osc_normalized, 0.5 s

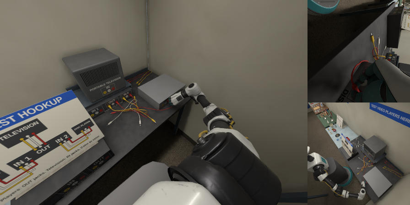R 442 -543 47, 69 -7 -72, -10 98 -19, 0, tips 16 37 124, 18 58 126, 6 45 63, -10 42 56, -22 42 51. Base. Head -38 45. Camera 64 -57 670, 54 -43 -72, -62 -79 1

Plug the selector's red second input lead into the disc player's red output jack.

[0.017, 0.000, 0.001, 0.000, 0.000, 0.000, 0.99, 0.000, 0.000, 0.000, 0.000, 0.000, 0.000, 0.000, 0.000, 0.000, 0.000, 0.000, 0.000, 0.000, 0.000, 0.000, 0.000, 0.000, 0.000, 0.000, 0.000]
